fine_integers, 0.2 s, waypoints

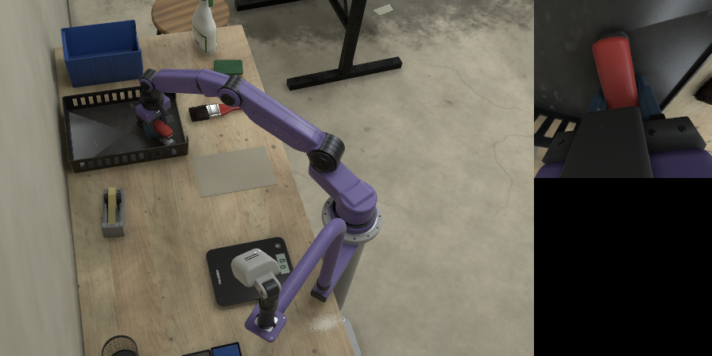R 655 9 20, 0 0 -100, -20 -98 0, 40. Camera -217 1006 1579, 26 -53 -81, -86 -51 6
65507,931,1994,-31248,3207,-3,3967

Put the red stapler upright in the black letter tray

65513,933,1855,-31249,3205,-14,5968
